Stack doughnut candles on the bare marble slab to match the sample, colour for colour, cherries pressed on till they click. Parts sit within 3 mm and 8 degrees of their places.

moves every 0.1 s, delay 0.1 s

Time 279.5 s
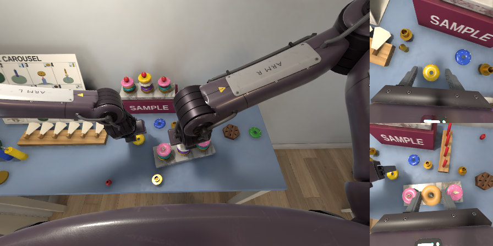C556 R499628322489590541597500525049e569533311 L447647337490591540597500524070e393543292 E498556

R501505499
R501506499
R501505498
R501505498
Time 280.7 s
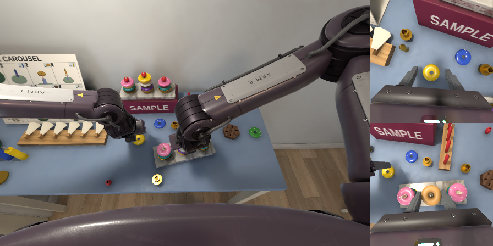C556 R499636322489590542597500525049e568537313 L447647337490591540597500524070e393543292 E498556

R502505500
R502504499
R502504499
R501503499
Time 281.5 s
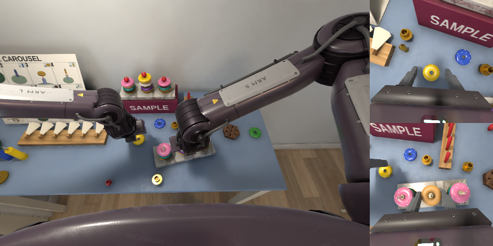C556 R499639322489590542597500525049e568540313 L447647337490591540597500524070e393543292 E498556

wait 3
R501499499500500500514
R501499499500500500513
hold
hold
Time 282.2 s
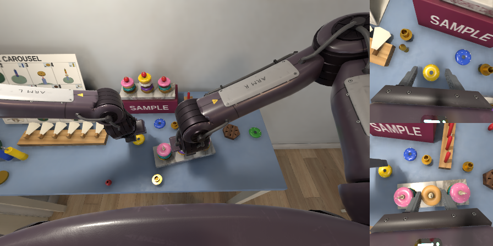C556 R499639322489590541597500525058e568540313 L447647337490591540597500524070e393543292 E498556

hold
hold
R501498499
R501496499
R501491499
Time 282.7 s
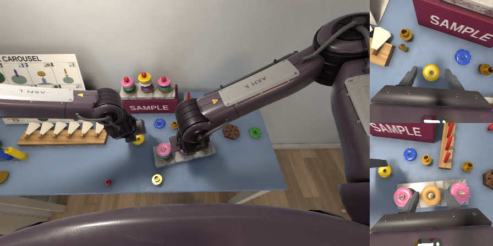C556 R499639322489590541597500525062e568540313 L447647337490591540597500524070e393543292 E498556

R501485499
R501479499
R501473498
R505471503e510481494
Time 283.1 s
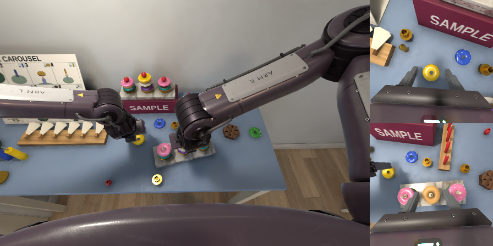C556 R499633322489590541597500525062e569536312 L447647337490591540597500524070e393543292 E498556

R510472512
R516479522
R522491531
R524501537
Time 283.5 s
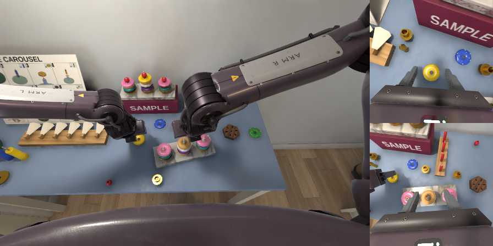C556 R503622327489590542597500525062e577530309 L447647337490591540597500524070e393544292 E498556

R524506538
R523507537
R523506537
R523505537500500500496e511504495
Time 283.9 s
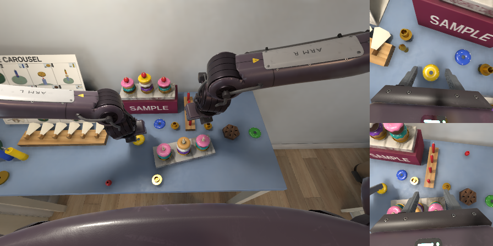C556 R513624344489591541597500525062e588533305 L447647337490591540597500524070e393544292 E498556

R524505536
R524504537
R524505537
R523506538
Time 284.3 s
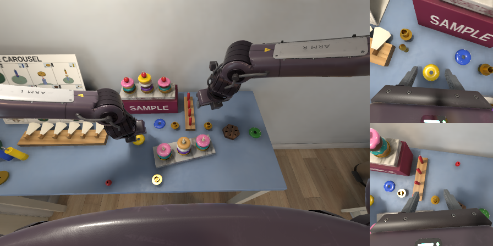C556 R523626361489591541597500525062e593535303 L447647337490591540597500524070e393544292 E498556

R523505538500501500496
R522507537 L500500499
R521511535501500500496
R520516533e488510508
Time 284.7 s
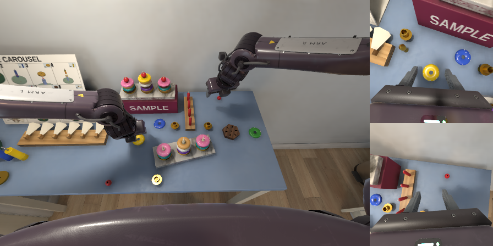C556 R533630378490591540597500524054e593538304 L447647337490591540597500524070e393544292 E498556

R518521529501500500496
R515522524
R512521518500500500496
R509518514
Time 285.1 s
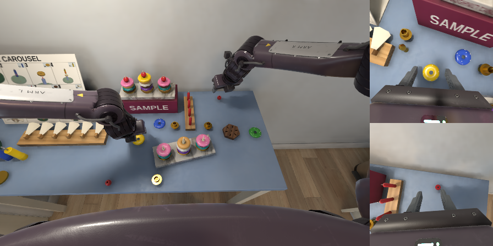C556 R541638391490591541597500525046e588543307 L447647337490591540597500524070e393543291 E498556

R507515510501500500496
R506511507
R504507504
R502503502
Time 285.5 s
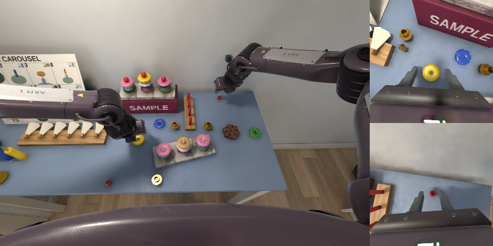C556 R545645397489591541597500525038e585548308 L447647337490591540597500524070e393543291 E498556

hold
hold
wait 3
R499498498
hold
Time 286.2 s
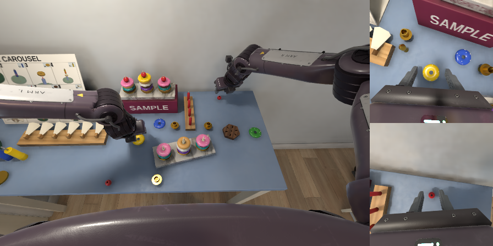C556 R545646398489591541597500525038e584549309 L447647337490591540597500524070e393543292 E498556

hold
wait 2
L501501499
L501503499
L501504499
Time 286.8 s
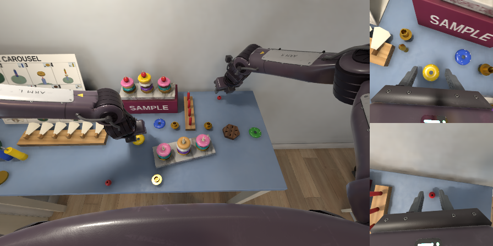C556 R545646397490591541597500525038e584549309 L447647337490591540597500524070e393544292 E498556

L501504499
L501504499501499501500
L500504498
L500504498
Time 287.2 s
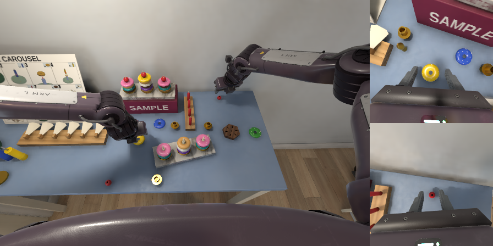C556 R545646397490591541597500525038e584549309 L448649337489591541597500525070e394545293 E498556

L501504499
L501505499
L500505498
L499504498
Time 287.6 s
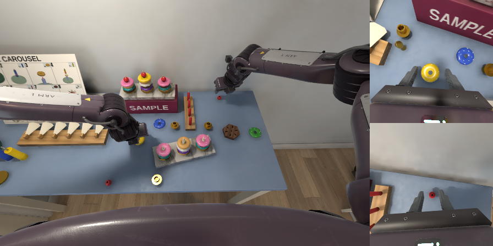C556 R545646397489591541597500525038e584549309 L448652337489591541597500525070e395546294 E498556

L500504499
L500504499
L500504499e499508499
L500505499e497512498
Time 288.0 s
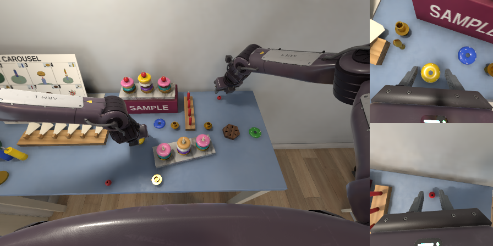C556 R545646397489591541597500525038e584549309 L448654337489591541597500525070e395547294 E498556

L499505499e498509499
L499504498
L500503498
L501503499
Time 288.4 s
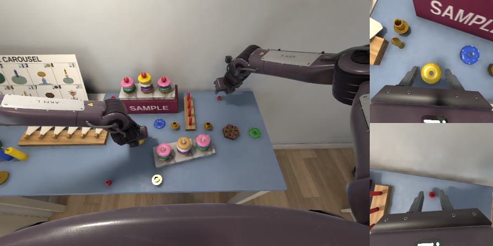C556 R545647397490591541597500525038e584549309 L447657337489591541597500525070e394551293 E498556

L501503499
L500502499
L500501500
L500501500
